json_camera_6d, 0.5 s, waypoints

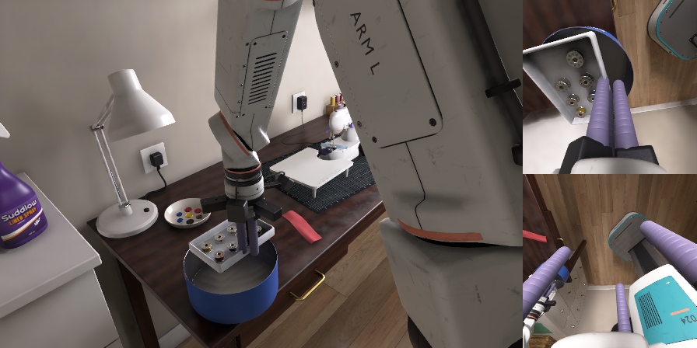R 458 -80 529, 4 88 48, 100 -4 -1, 116. L -23 143 672, 5 87 49, 71 31 -63, 9. Camera 585, -4 -87 -48
{"right": {"position": [0.458, -0.080, 0.529], "rotation": [-0.008, -0.482, 0.876, 0.999, -0.043, -0.014], "gripper": 0.116}, "left": {"position": [-0.023, 0.143, 0.672], "rotation": [0.703, -0.377, 0.603, 0.709, 0.310, -0.633], "gripper": 0.009}}

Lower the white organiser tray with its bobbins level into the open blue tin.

{"right": {"position": [0.458, -0.080, 0.529], "rotation": [-0.008, -0.483, 0.876, 0.999, -0.043, -0.014], "gripper": 0.116}, "left": {"position": [-0.030, 0.164, 0.675], "rotation": [0.702, -0.371, 0.607, 0.710, 0.314, -0.630], "gripper": 0.000}}
